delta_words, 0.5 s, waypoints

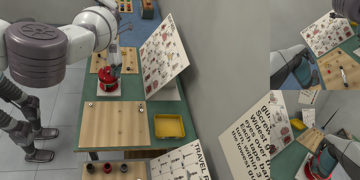R -44 622 595, 0 100 0, 13 0 -99, 4, tips 25 40 132, 27 75 134, 9 54 88. L -102 540 903, 0 100 -1, -100 0 -7, 13, tips 24 -35 134, 26 -81 135, 9 -54 93. Base. Camera 728, 6 78 62, 100 -8 0

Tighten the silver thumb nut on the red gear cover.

R right 2 near 2 ccw 22 open 1t500500500i499501500m500500500 L right 0 open 1t500501500i500499500m500500499 B500500500
